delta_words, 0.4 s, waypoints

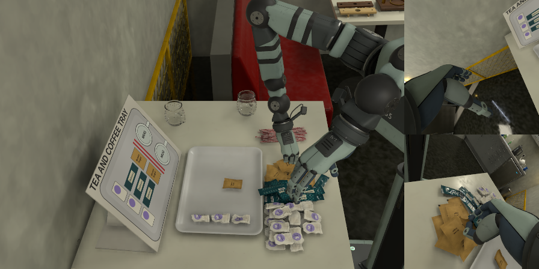R 221 1005 976, 6 99 10, 17 9 -98, 0, tips 13 32 91, 15 45 93, 5 37 56, -8 35 49. L 165 608 530, 0 100 0, 91 0 42, 81, tips 13 10 103, 18 -89 104, 3 -89 105, -11 -90 102. Base. Camera 1065, -5 66 75, 100 7 0

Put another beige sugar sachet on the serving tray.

R left 6 up 19 cw 1t502505498i501494497m500500501r500500500 L right 0 B500500500
